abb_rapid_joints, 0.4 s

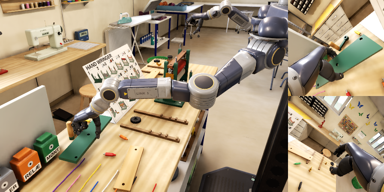R joints 88 78 -60 117 66 -65 24, 487 -357 313, 42 0 -91, 91 0 42, 44, tips 15 17 124, 23 76 126, 7 76 125, -10 40 66, -22 39 60. L joints 51 75 -73 32 73 -49 -18, 649 547 62, -1 9 -100, -99 -10 0, 63, tips 15 -8 125, 23 -87 125, 6 -87 125, -10 -42 56, -22 -42 51. Torso joints 609. Base. Camera 158 1096 600, 37 -81 -47, -91 -41 0
T_ROB_R: MoveAbsJ [87.8,77.7,-60.4,116.6,66.1,-64.7,24.5], vmax, fine, tool0;
T_ROB_R: g_MoveTo 43.8;
T_ROB_R: Set_thumb [15.0,17.3,124.4];
T_ROB_R: Set_index [23.5,76.0,125.6];
T_ROB_R: Set_middle [6.5,76.2,125.0];
T_ROB_R: Set_ring [-10.1,40.1,66.3];
T_ROB_R: Set_little [-21.5,38.8,60.0];
T_ROB_L: MoveAbsJ [50.8,74.9,-72.9,32.3,73.3,-49.1,-18.3], vmax, fine, tool0;
T_ROB_L: g_MoveTo 63.5;
T_ROB_L: Set_thumb [15.4,-8.2,124.7];
T_ROB_L: Set_index [23.1,-86.8,125.2];
T_ROB_L: Set_middle [6.1,-86.6,125.3];
T_ROB_L: Set_ring [-9.9,-41.9,56.0];
T_ROB_L: Set_little [-21.7,-41.5,50.7];
Set_torso [608.9];
Set_base [0.0,0.0,0.0];

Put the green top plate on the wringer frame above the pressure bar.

T_ROB_R: MoveAbsJ [88.0,77.6,-60.4,116.7,66.1,-64.7,24.4], vmax, fine, tool0;
T_ROB_R: Set_thumb [15.0,17.4,124.4];
T_ROB_R: Set_index [22.8,76.3,125.6];
T_ROB_R: Set_middle [7.3,75.9,124.9];
T_ROB_R: Set_ring [-10.1,40.0,65.9];
T_ROB_R: Set_little [-21.3,38.7,60.0];
T_ROB_L: MoveAbsJ [50.9,75.0,-72.9,32.7,73.2,-49.3,-18.0], vmax, fine, tool0;
T_ROB_L: g_MoveTo 48.8;
T_ROB_L: Set_thumb [18.2,-52.0,113.5];
T_ROB_L: Set_index [21.5,-63.1,122.3];
T_ROB_L: Set_middle [5.6,-62.8,120.0];
T_ROB_L: Set_ring [-9.9,-42.5,55.8];
T_ROB_L: Set_little [-21.0,-40.8,51.0];
Set_base [0.1,-0.1,0.0];
